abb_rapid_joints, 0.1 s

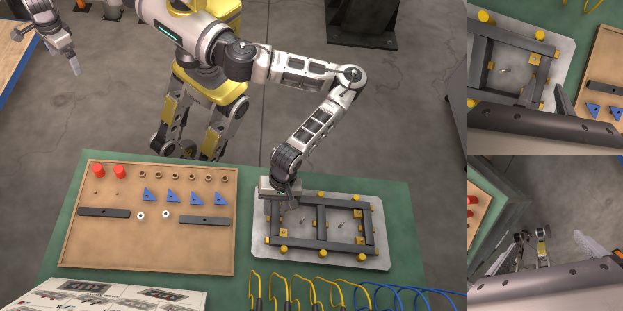R joints 83 54 -57 123 -78 115 -109, 343 -213 226, 0 0 -100, 0 -100 0, 110. L joints 92 124 -99 124 -104 73 42, 229 529 81, 20 15 -97, 64 -77 1, 38. Torso joints 408. Base. Camera 639 666 1032, -42 -31 -85, -66 75 6
T_ROB_R: MoveAbsJ [83.1,53.6,-57.2,123.1,-77.9,114.9,-108.9], vmax, fine, tool0;
T_ROB_R: g_MoveTo 110.0;
T_ROB_L: MoveAbsJ [91.9,123.6,-99.1,124.0,-104.3,73.3,42.4], vmax, fine, tool0;
T_ROB_L: g_MoveTo 37.6;
Set_torso [407.9];
Set_base [0.0,0.0,0.0];

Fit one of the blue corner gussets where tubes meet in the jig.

T_ROB_R: MoveAbsJ [83.2,53.5,-57.1,123.0,-77.8,115.1,-108.9], vmax, fine, tool0;
T_ROB_L: MoveAbsJ [93.4,120.6,-97.3,126.4,-102.8,78.8,54.7], vmax, fine, tool0;
T_ROB_L: g_MoveTo 37.5;
Set_torso [406.6];
Set_base [0.0,0.1,0.0];
